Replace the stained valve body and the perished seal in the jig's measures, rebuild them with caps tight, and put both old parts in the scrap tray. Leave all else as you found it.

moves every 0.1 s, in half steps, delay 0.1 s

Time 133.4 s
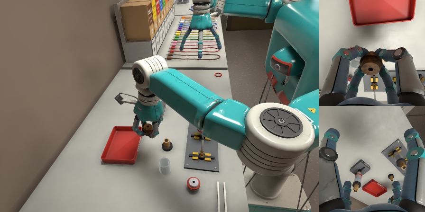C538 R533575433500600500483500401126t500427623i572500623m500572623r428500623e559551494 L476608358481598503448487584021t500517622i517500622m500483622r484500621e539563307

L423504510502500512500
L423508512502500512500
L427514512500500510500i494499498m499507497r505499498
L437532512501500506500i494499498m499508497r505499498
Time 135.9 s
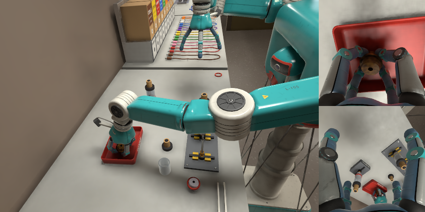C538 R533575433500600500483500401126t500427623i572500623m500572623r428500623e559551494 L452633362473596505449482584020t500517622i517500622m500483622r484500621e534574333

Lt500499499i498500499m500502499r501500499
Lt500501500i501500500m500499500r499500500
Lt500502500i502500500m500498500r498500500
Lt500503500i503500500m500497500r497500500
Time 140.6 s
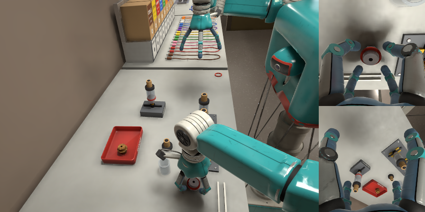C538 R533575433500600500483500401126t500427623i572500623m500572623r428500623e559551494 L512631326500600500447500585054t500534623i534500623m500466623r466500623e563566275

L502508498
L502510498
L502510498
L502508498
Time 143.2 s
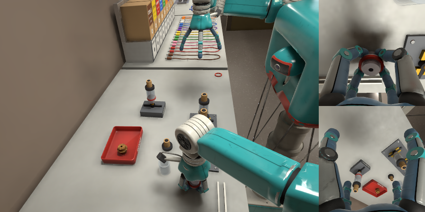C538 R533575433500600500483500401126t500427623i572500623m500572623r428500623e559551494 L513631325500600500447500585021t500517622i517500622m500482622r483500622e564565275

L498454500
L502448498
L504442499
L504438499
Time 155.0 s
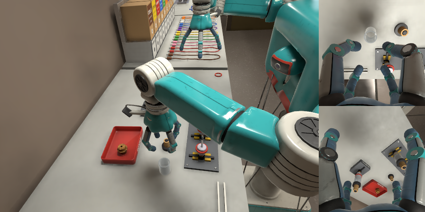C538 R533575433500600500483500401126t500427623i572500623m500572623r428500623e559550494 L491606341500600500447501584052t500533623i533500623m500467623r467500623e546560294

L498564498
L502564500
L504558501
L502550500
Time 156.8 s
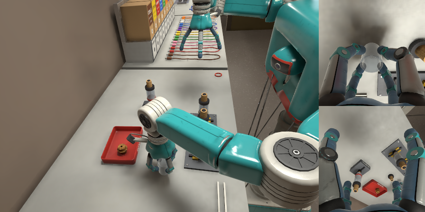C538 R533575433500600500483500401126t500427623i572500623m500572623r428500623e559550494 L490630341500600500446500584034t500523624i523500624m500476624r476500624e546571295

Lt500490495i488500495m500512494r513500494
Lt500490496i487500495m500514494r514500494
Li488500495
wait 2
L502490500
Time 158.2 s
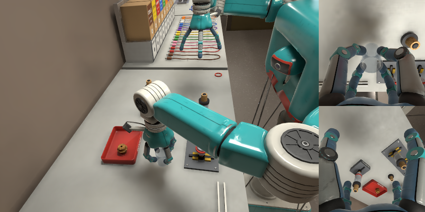C538 R533575433500600500483500401126t500427623i572500623m500572623r428500623e559550494 L490614341500600500446500584032t500521623i522500623m500476623r477500623e546563295

L506428501
L506428499
L510430500
L531448507
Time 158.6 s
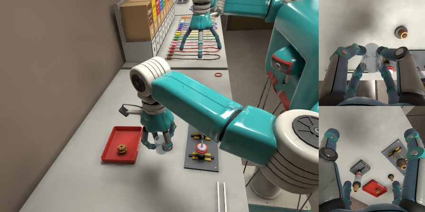C538 R533575433500600500483500401126t500427623i572500623m500572623r428500623e559550494 L491599341500600500446500584032t500521623i522500623m500476623r477500623e546556295

L552468515
L564484519
L566494519
L566498517
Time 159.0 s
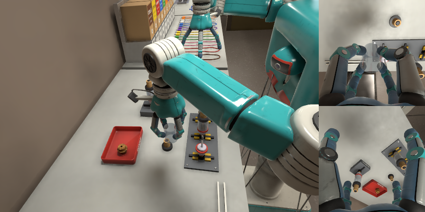C538 R533575433500600500483500401126t500427623i572500623m500572623r428500623e559550494 L502594344499600499446500584032t500521623i522500623m500476623r477500623e549554290

L564496515
L564494517
L564496519
L554514517
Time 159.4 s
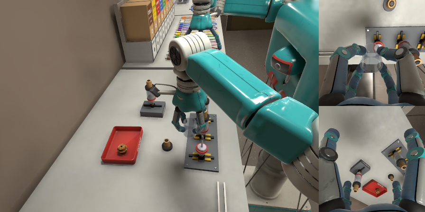C538 R533575433500600500483500401126t500427623i572500623m500572623r428500623e559550494 L515594348499600499446500584032t500521623i522500623m500476623r477500623e552554287

L539534512
L521548506
L510550504
L504542501
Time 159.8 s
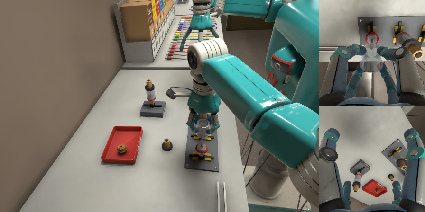C538 R533575433500600500483500401126t500427623i572500623m500572623r428500623e559550494 L522602350500600499446500584032t500521623i522500623m500476623r477500623e553558285

L502532498
L501524496
L499518496e503502496
Li489499495m499514494r513499494
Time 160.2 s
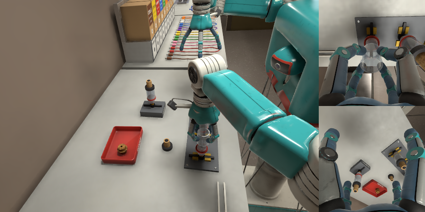C538 R533575433500600500483500401126t500427623i572500623m500572623r428500623e559550494 L522609350500600500446500584032t500521623i522500623m500476623r477500623e553560285

Li489499495m499514494r513499494
L502496500i489499496m499514495r513499495
Li489499496m499513495r513499495
Li489499496m499513495r513499495
Li488499496m499514495r513499495
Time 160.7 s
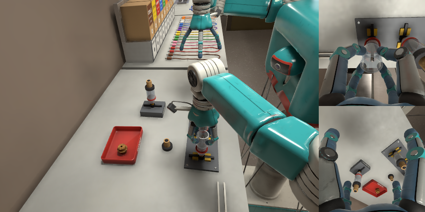C538 R533575433500600500483500401126t500427623i572500623m500572623r428500623e559551494 L522610350500600500446500584032t500521623i522500623m500476623r477500623e553560285

Li488499496m499514495r513499495
L502498500i488498496m499514495r513498495
L502502500i489498495m499514494r513498495
L502504498i488498495m499514494r513498495
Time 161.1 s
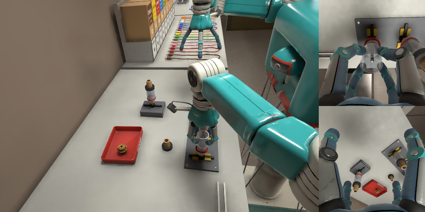C538 R533575433500600500483500401126t500427623i572500623m500572623r428500623e559551494 L522611350500600500446500584032t500521623i522500623m500476623r477500623e553560285

L502504498i488498495m499514494r513498495
L502504500i489498496m499514495r513498495
L502506500i489498496m499514495r513498495
L502508500i489498496m499514495r513498495
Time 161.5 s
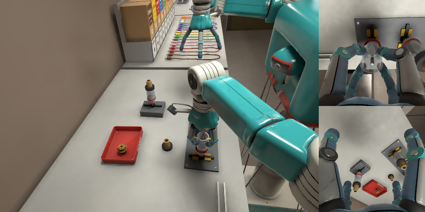C538 R533575433500600500483500401126t500427623i572500623m500572623r428500623e559551494 L522613350500600500446500584032t500521623i522500623m500476623r477500623e553561285

L504508501i489498495m499514494r513498495
L504508503i489498495m499514494r513498495
L502508500i489498495m499514494r513498495
L500506500i489498496m499514495r513498495
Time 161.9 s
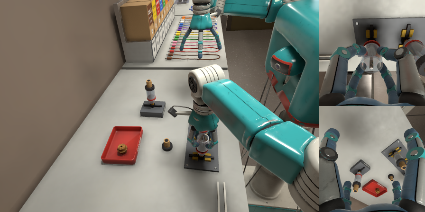C538 R533575433500600500483500401126t500427623i572500623m500572623r428500623e559551494 L522615350500600500446500584032t500521623i522500623m500476623r477500623e553562285

L500502500i489498496m499514495r513498495
Li489498496m499514495r513498495
L500502500i489498496m499514495r513498495
Li489498496m499514495r513498495
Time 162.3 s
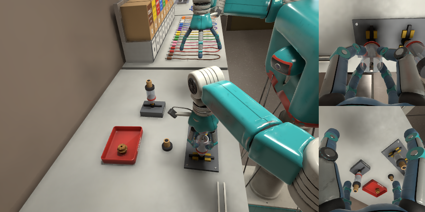C538 R533575433500600500483500401126t500427623i572500623m500572623r428500623e559551494 L522616350500600500446500584032t500521623i522500623m500476623r477500623e553563285

Li489498496m499514495r513498495
Li489498496m499514495r513498495
Li489498496m499514495r513498495
Lt500496498i494499498m499507498r507499498
Lt500501500i499500500m500501500r501500500
Lt500502500i501500500m500499500r499500500
Lt500502500i503500500m500497500r497500500
Lt500503500i504500500m500496500r496500500
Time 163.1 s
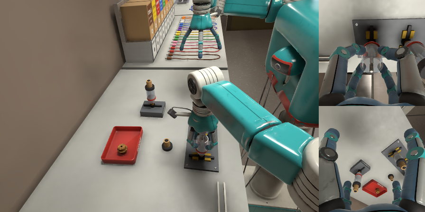C538 R533575433500600500483500401126t500427623i572500623m500572623r428500623e559551494 L522616350500600500446500584036t500523623i524500623m500474623r475500624e553563285

Lt500508500i508500500m500492500r492500500
Lt500509500i508500500
Lm500496500
Lm500499500
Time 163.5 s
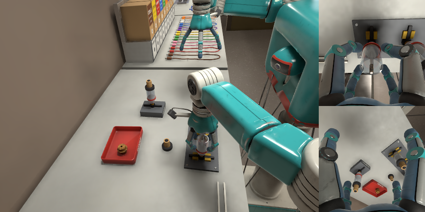C538 R533575433500600500483500401126t500427623i572500623m500572623r428500623e559551494 L522616350500600500446500584052t500532624i532500623m500467624r468500624e553563285

hold
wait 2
L502490498
L502486498
L502480500
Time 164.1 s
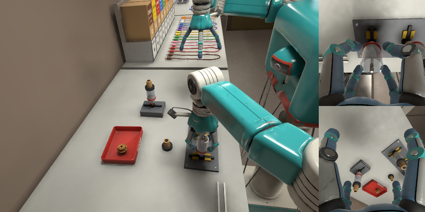C538 R533575433500600500483500401126t500427623i572500623m500572623r428500623e559551494 L522615350500600500446500584053t500533623i533500623m500467624r467500624e553562285

L502474502500498500500
L502468502500488500500
L502462500500476500500
L498458502500468500500
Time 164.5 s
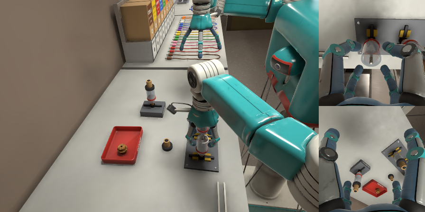C538 R533575433500600500483500401126t500427623i572500623m500572623r428500623e559551494 L522609350500600500439500579053t500533623i533500623m500467624r467500624e553560285

L491456505500464500500
L480462511500462500500
L471472516500462500500
L465482519500464500500
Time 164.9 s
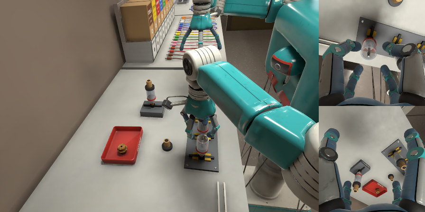C538 R533575433500600500483500401126t500427623i572500623m500572623r428500623e559551494 L518602352500600500420500560053t500533623i533500623m500467624r467500624e550557288

L460490520500464500500
L460496522500462500500
L460500524500462502500
L459498526500464502500
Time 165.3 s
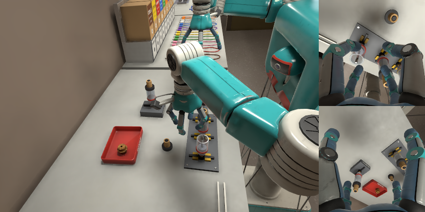C538 R533575433500600500483500401126t500427623i572500623m500572623r428500623e559551494 L509602357500600500406500535053t500533623i533500623m500467624r467500624e545558295

L459496526500464500500
L460496524500462500500
L462496522500462502500
L464504520500464502500
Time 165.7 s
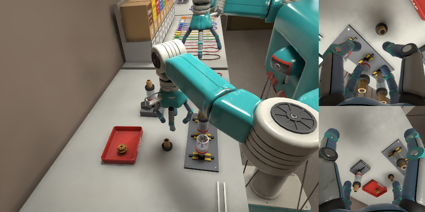C538 R533575433500600500483500401126t500427623i572500623m500572623r428500623e559550494 L500601362500600500400501508053t500533623i533500623m500467624r467500624e540558304

L468516519500464502500
L478530513500462500500
L489540506500462500500
L498544502500464502500
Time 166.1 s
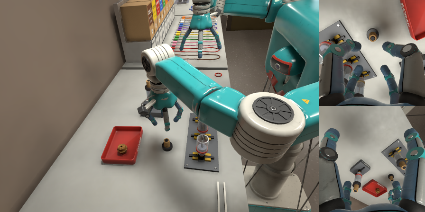C538 R533575433500600500483500401126t500427623i572500623m500572623r428500623e559550494 L494608365501600499402501480053t500533623i533500623m500467624r467500624e538561309

L500542500500464502500
L502544500500464500500
L502546502502464500500
L502548500500472500500
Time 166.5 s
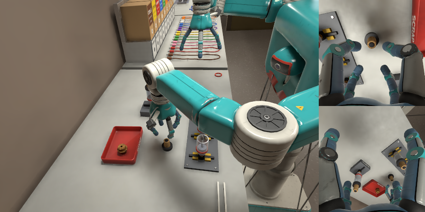C538 R533575433500600500483500401126t500427623i572500623m500572623r428500623e559550494 L494618366500600500411500454053t500533623i533500623m500467624r467500624e539566309

L500546498500482500500
L501542496500490500500
L503536496
L503528496
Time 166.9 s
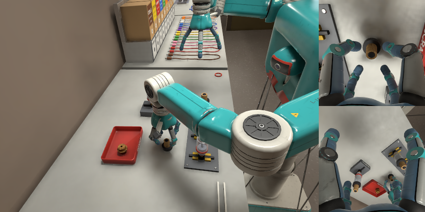C538 R533575433500600500483500401126t500427623i572500623m500572623r428500623e559550494 L494628365501600500416500446053t500533623i533500623m500467624r467500624e539571309

L502522498
L502516498
L502510500
L500502500
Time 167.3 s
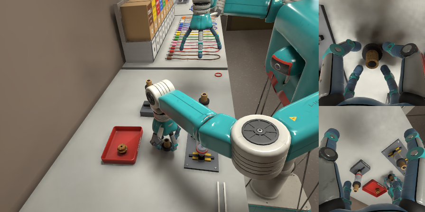C538 R533575433500600500483500401126t500427623i572500623m500572623r428500623e559550494 L494632365501600500416500446053t500533623i533500623m500467624r467500624e539573309

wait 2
L502498500
L502500500
L502504500
L502508498
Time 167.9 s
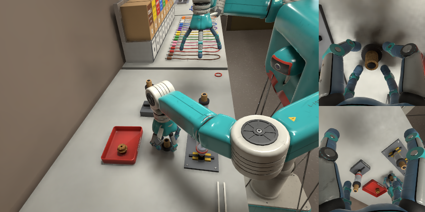C538 R533575433500600500483500401126t500427623i572500623m500572623r428500623e559550494 L494633365501600500416500446053t500533623i533500623m500467624r467500624e539574309

L502508500
L502508500
L502504500
L502502500
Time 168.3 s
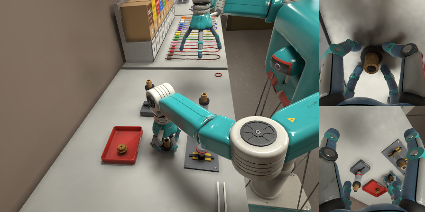C538 R533575433500600500483500401126t500427623i572500623m500572623r428500623e559550494 L494635365501600500416500446053t500533623i533500623m500467624r467500624e539575309

hold
hold
hold
Lt500491500i491500500m500509500r510500500
Lt500487500i488500500m500513500r513500500
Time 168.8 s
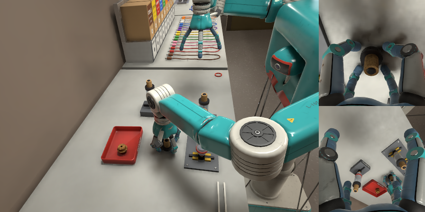C538 R533575433500600500483500401126t500427623i572500623m500572623r428500623e559550494 L494636365501600500416500446049t500531624i531500623m500469624r469500624e539575310

Lt500488500i488500500m500512500r512500500
Lt500495498i492500498m500508497r508500497
Lt500491495i486500493m500515493r514500493
Lt500486492i479500489m500521489r520500489
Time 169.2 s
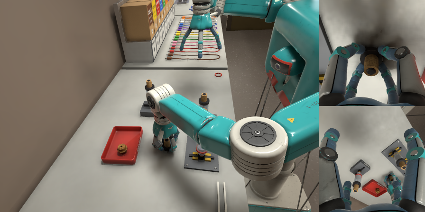C538 R533575433500600500483500401126t500427623i572500623m500572623r428500623e559550494 L494635365501600500416500446034t500523623i524500623m500476623r477500623e539575310

hold
Lt500486494
Lm500521490r520500491
Lt500486494i479500490
Lt500485493r520500490
L502492498i478500489m500522489r521500490
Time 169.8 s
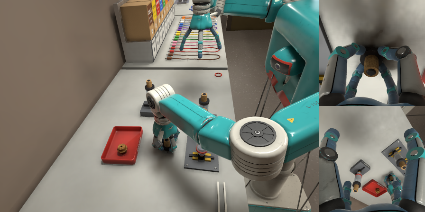C538 R533575433500600500483500401126t500427623i572500623m500572623r428500623e559550494 L494636365501600500416500446033t500523623i524500623m500477623r478500623e539575310

L502484498
L502474498500498502500
L500468498500494502500
L500458500500486500500
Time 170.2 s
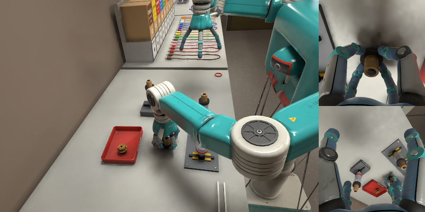C538 R533575433500600500483500401126t500427623i572500623m500572623r428500623e559550494 L494631365500600499417500445033t500523623i523500623m500477623r478500623e539573309

L502450502500478500500
L502442502500472500500
L502434502500468500500
L500428500500464500500
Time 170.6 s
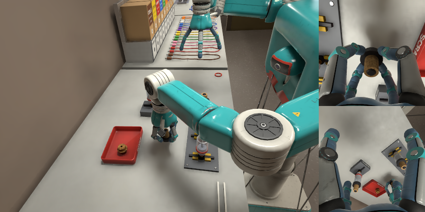C538 R533575433500600500483500401126t500427623i572500623m500572623r428500623e559550494 L494620365500600500429500429033t500523623i523500623m500477623r478500623e539568309

L500426500500464500500
L502426498500464500500
L505424497500464500500
L518434489500464500500
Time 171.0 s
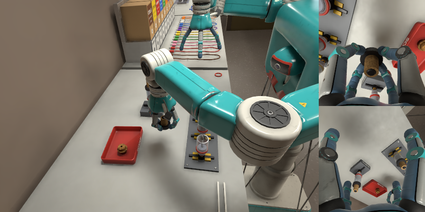C538 R533575433500600500483500401126t500427623i572500623m500572623r428500623e559550494 L494604365500600500451500413033t500523623i523500623m500477623r478500623e538560309

L540456476500464500500
L558476469500464500500
L566490468500464498500
L568498471500464498500e531488448
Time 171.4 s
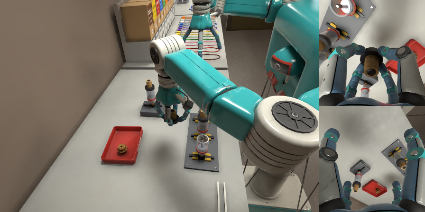C538 R533575433500600500483500401126t500427623i572500623m500572623r428500623e559550494 L504598359500600500476500403033t500523623i523500623m500477623r478500623e543557299

L566500468500462500500
L562498468500466500500
L555498471500472498500
L544504477500482498500
